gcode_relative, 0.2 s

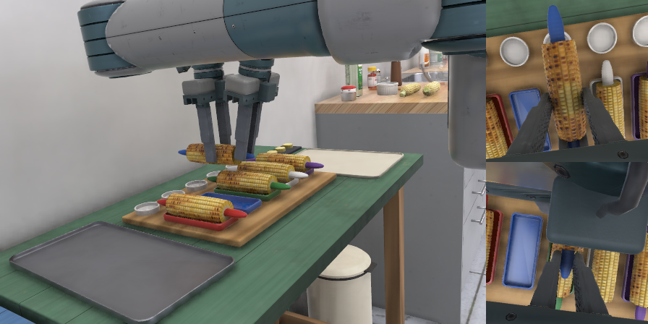R 556 -77 108, 26 0 -97, 0 -100 0, 18. L 625 -77 102, -1 -1 -100, 0 -100 1, 44. Base. Camera 23 654 321, 57 -78 -25, -82 -57 -10

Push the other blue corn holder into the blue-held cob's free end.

T1 G91 G1 X0.0 Y0.0 Z0.0 A0.2 B0.0 C0.0 S33.1
T2 G91 G1 X0.0 Y0.0 Z0.0 A0.0 B0.0 C0.0 S34.3
